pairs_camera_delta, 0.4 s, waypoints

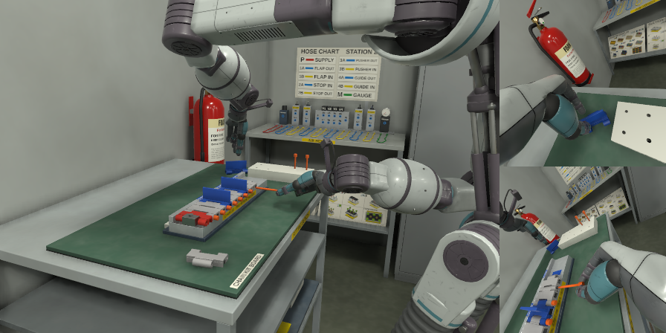R 103 74 1169, -87 33 36, 39 2 92, 0, tips 21 43 153, 24 70 155, 9 56 79. L -49 -66 1480, -3 97 26, 34 25 -91, 9, tips 21 -37 154, 23 -79 155, 8 -54 93. Base. Camera 424, 2 -97 -25

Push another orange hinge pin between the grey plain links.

R: position x=-21 y=-3 z=+8 rotation rx=+0.0 ry=-0.1 rz=+0.0 grip=+1 thumb thumb_x=+3 thumb_y=+9 thumb_z=-3 index index_x=+1 index_y=-8 index_z=-3 middle middle_x=+0 middle_y=+0 middle_z=+0 | L: position x=-4 y=+15 z=+25 rotation rx=+2.1 ry=-4.2 rz=-1.3 thumb thumb_x=+0 thumb_y=+0 thumb_z=+0 index index_x=+0 index_y=+0 index_z=+0 middle middle_x=+0 middle_y=+0 middle_z=+0 | base forward=+0 left=+0 turn_left=+0.0
